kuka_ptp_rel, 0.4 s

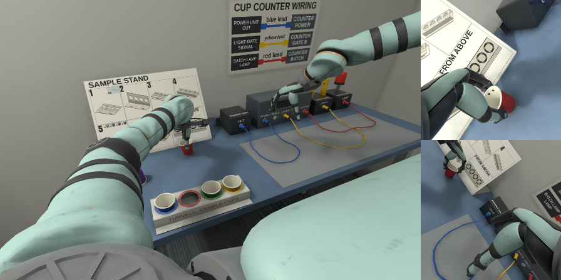R joints 123 82 -120 113 -112 43 -143, 540 -261 167, 0 0 -100, 97 26 0, 81, tips 12 -11 103, 18 89 104, 3 89 106. L joints 81 21 -58 51 68 -67 51, 696 33 45, 0 1 -100, -97 26 0, 41, tips 13 -12 105, 18 -65 105, 4 -65 105. Torso joints 213. Base. Camera 53 185 444, 80 -31 -51, -38 -93 -4

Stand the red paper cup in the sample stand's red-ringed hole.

R: PTP_REL {A1 0.30, A2 0.13, A3 0.00, A4 0.11, A5 0.10, A6 0.21, A7 -0.16}
L: PTP_REL {A1 1.52, A2 4.28, A3 -0.12, A4 8.01, A5 3.24, A6 -5.96, A7 5.05}
L: GRIP(36.2)
SET_torso({t1 -1.1})
